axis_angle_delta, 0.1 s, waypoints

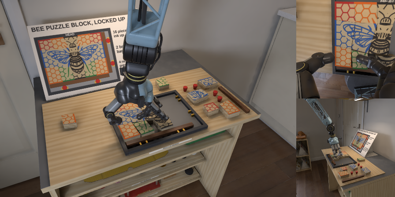R 709 38 67, 15 6 -99, -32 -94 -11, 51, tips 0 -38 160, 30 125 157, 0 36 162, -30 122 160. Camera 263 371 591, 58 -54 -62, -68 -74 1

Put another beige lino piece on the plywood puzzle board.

position: -5.4 -7.3 0.0; rotation: -0.36 0.93 0.01 4.2; gripper: 5.2; thumb: 0.0 -0.1 0.0; index: 0.0 -0.1 0.1; middle: 0.0 0.1 0.0; ring: 0.0 0.3 -0.3
